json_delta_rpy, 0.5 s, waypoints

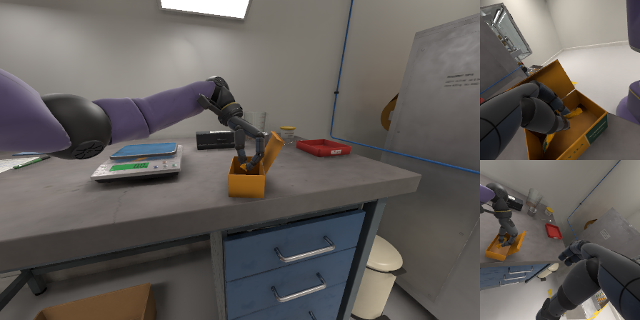R 445 10 318, 0 0 -100, 100 0 0, 83, tips 17 -11 104, 26 92 107, 7 92 107. L 584 216 55, -28 -9 -96, -27 96 -1, 0, tips 17 -32 107, 26 -46 108, 7 -46 108. Camera 247 47 190, 83 47 -32, 49 -87 0

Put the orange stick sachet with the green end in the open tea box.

{"right": {"position": {"x": -0.5, "y": 0.3, "z": 0.0}}, "left": {"position": {"x": 0.2, "y": -0.1, "z": 3.0}, "rotation": {"roll": 0.4, "pitch": -0.5, "yaw": 0.5}, "grip": 0.12, "thumb": {"thumb_x": 0.0, "thumb_y": 8.6, "thumb_z": -1.6}, "index": {"index_x": 0.0, "index_y": -10.5, "index_z": -1.7}, "middle": {"middle_x": 0.0, "middle_y": -10.4, "middle_z": -1.8}}}
